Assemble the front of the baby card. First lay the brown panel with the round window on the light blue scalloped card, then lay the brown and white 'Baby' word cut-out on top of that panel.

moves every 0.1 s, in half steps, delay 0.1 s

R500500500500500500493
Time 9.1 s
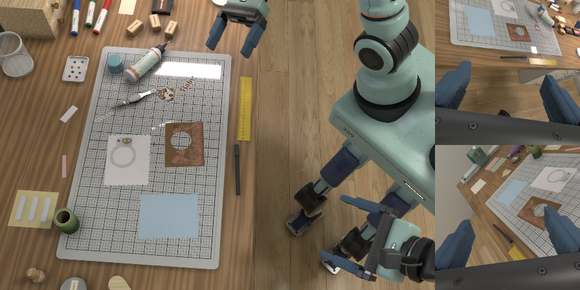C563 R511704411458533415426541553094e562622431 L557691305434556550536465587094e652619305

R494506487502494502500
R484514468507486507492
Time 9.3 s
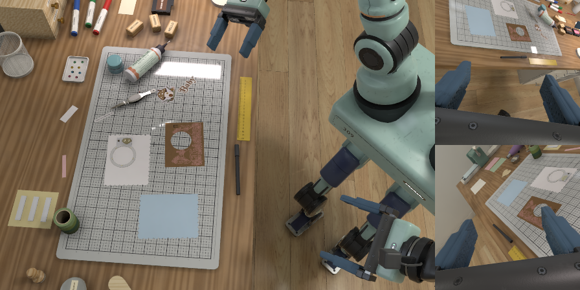C563 R511704411458533415426541553087e562622431 L557691305434556550536465587094e652619305

R473530445514476512500
R463546430518468516493
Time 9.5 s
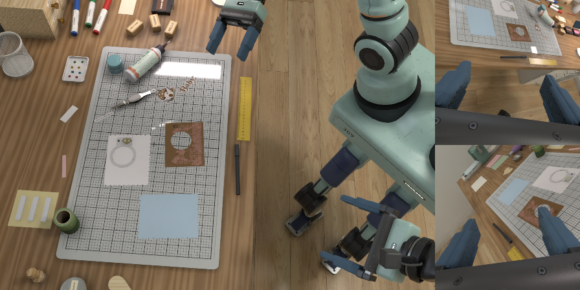C563 R509705408462534414422538550079e562622431 L557691305433556550536465587094e652619305

R458562423520464516500
R455572421522464517492
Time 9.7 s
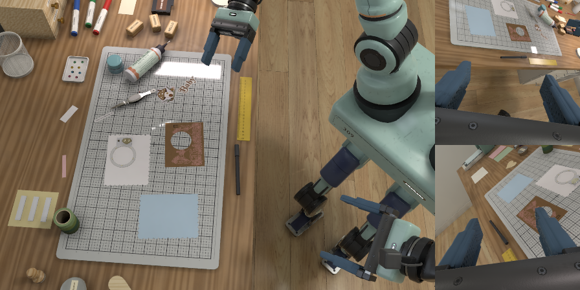C563 R507708404467537413417533546072e559624432 L557691305433556550536465587094e652619305

R458578425522464517500
R460584429522464517493
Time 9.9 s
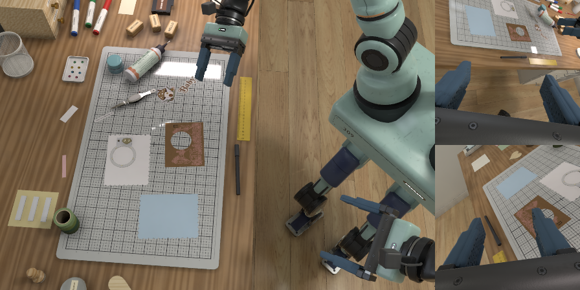C563 R502716395477542412410525536064e554627433 L557691305433556550536465587094e652619305

R465588432520464518500
R467592436522464517496
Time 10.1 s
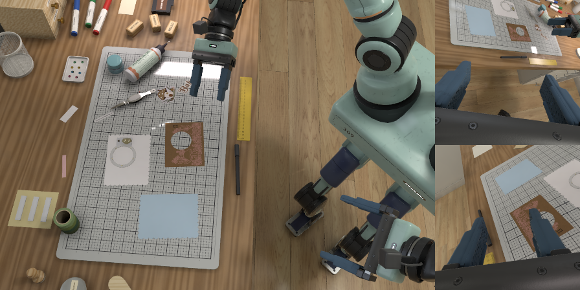C563 R499723389484546413405518527057e549631433 L557691305433556550536465587094e652619305

R474590441523462519500
R479584450523462519500
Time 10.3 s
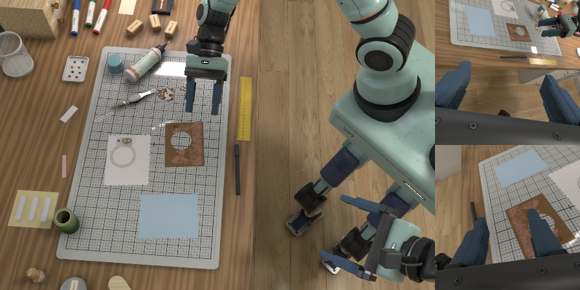C563 R496731383491551415402511517053e543637434 L557691305433556550536465587094e652619305

R487570461518466516500
R492554473516474512500
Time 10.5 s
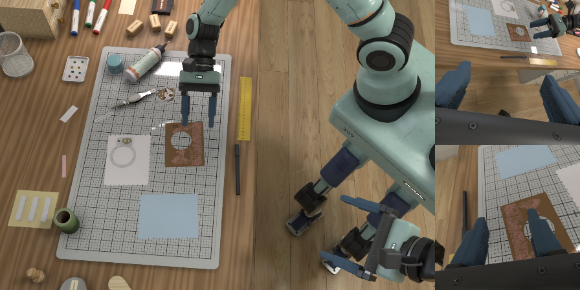C563 R494737380496555417401506509053e538642432 L557691305433556550536465587094e652619305

R496536484511484509500
R499518492507492505500
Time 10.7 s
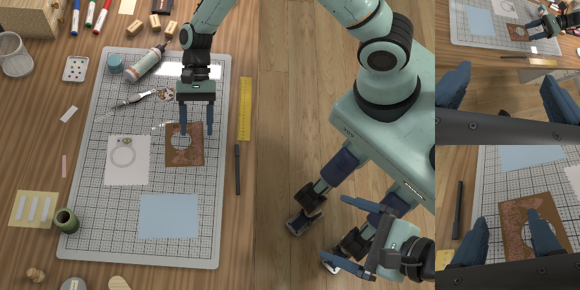C563 R494743377502560420400502498053e534646431 L557691305433556550536465587094e652619305

R500506498
hold
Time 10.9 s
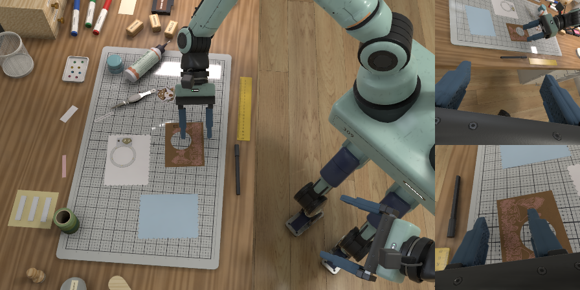C563 R493745376503561421400500496053e533647430 L557691305433556550536465587094e652619305

hold
R500502500
R500504498
R500508498
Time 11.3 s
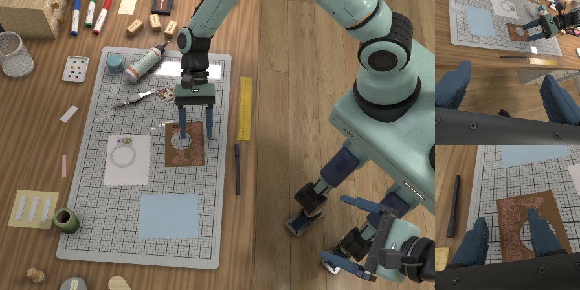C563 R493745376503561421400500496053e533647430 L557691305433556550536465587094e652619305

R499510496
R499512496
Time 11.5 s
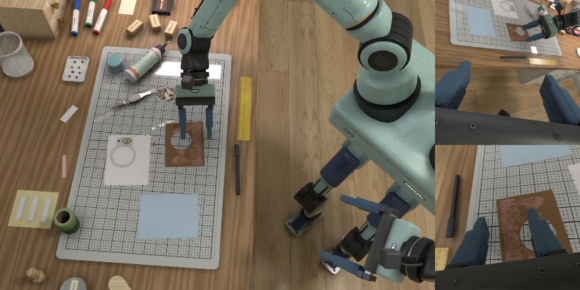C563 R493745376503561421400500496053e533647430 L557691305433556550536465587094e652619305

R501512496
R501510496500498500500
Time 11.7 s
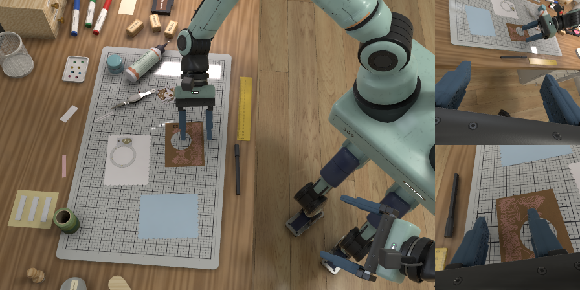C563 R493746376503561421400500496053e532648430 L557691305434556550536465587094e652619305

R502510498
R500512498
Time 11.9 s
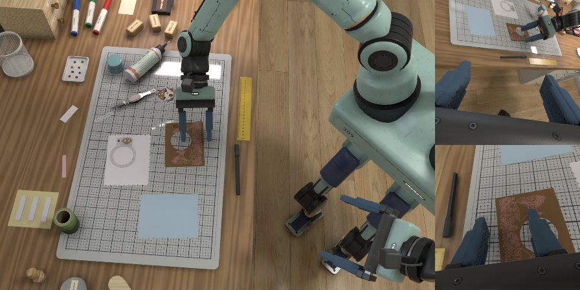C563 R494747375503561421400500496053e532649430 L557691305433556550536465587094e652619305

R500512498
R499512496
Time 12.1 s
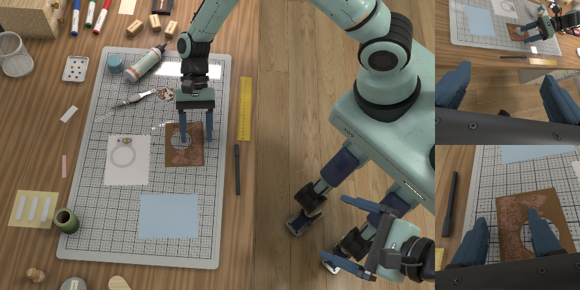C563 R494748375504561421400500495053e531649430 L557691305433556550536465587094e652619305

R500510498
R500510498
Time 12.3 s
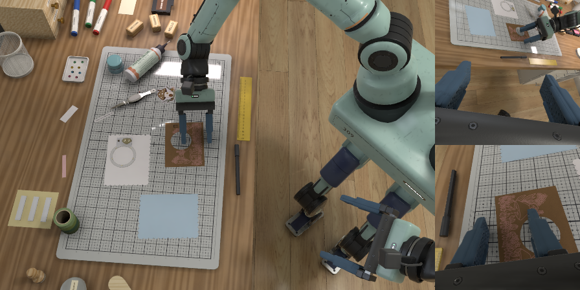C563 R494749375504561421400500495053e531650430 L557691305433556550536465587094e652619305

R498508500
R498508500
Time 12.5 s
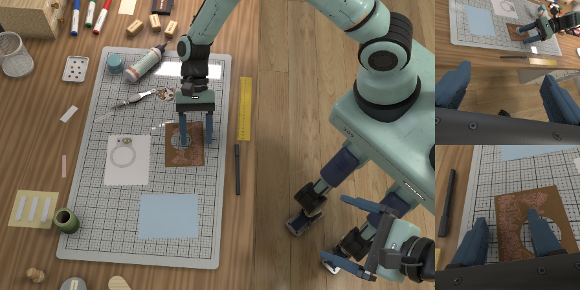C563 R494750375504561421400500495053e531651430 L557691305433556550536465587094e652619305

R500508500
R500508500
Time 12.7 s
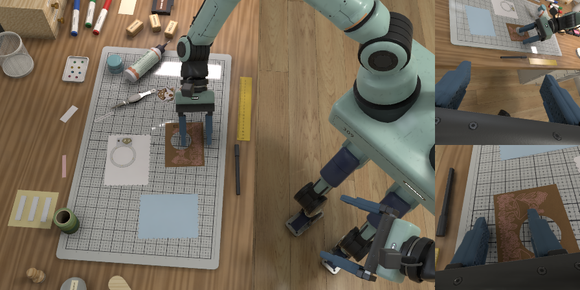C563 R493751375504561421400500495053e530652430 L557691305433556550536465587094e652619305

R500500500
hold
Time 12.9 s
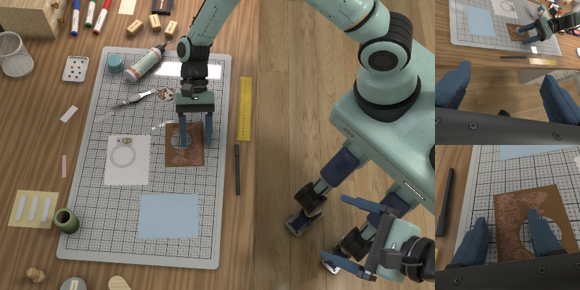C563 R493751375504561421400500495053e530652430 L557691305433556550536465587094e652619305

hold
hold
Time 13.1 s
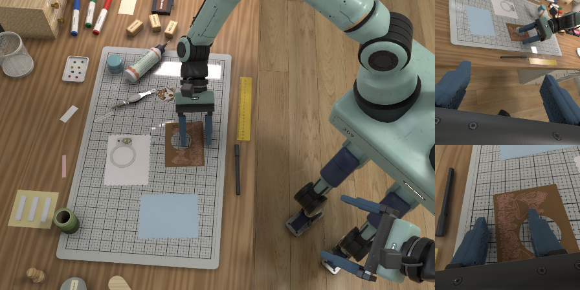C563 R493751375504561421400500495053e530652430 L557691305433556550536465587094e652619305

hold
hold
R500500500500500500497
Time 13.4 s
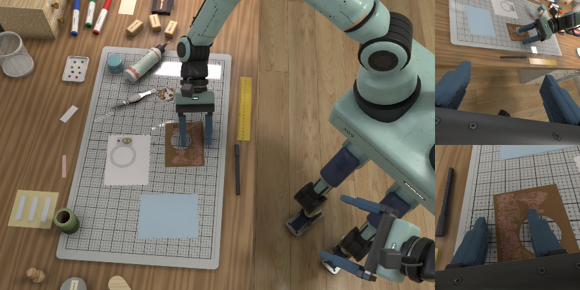C563 R493751375504561421400500495053e530652430 L557691305433556550536465587094e652619305

hold
R500500500500500500497
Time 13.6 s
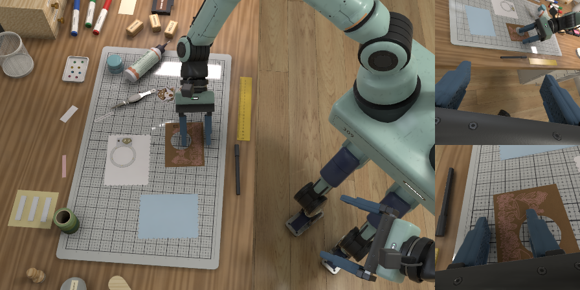C563 R493751375504561421400500495050e530652430 L557691305433556550536465587094e652619305

hold
R500500500500500500497
